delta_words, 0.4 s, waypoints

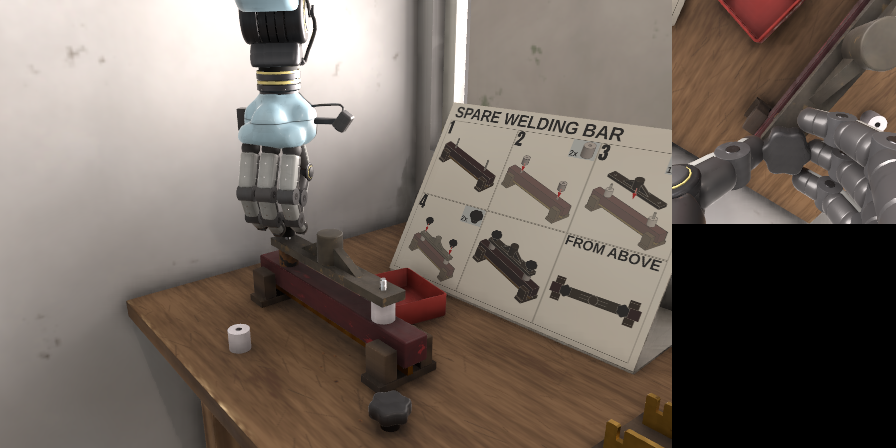R -80 284 855, 0 100 0, -34 0 -94, 34, tips 0 -28 175, 30 20 176, 0 30 179, -30 20 177. Camera 426, -1 33 94, 100 3 0

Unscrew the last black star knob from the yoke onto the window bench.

R left 28 up 21 near 11 cw 8 close 15t500509497i500500500m500489497r500500500
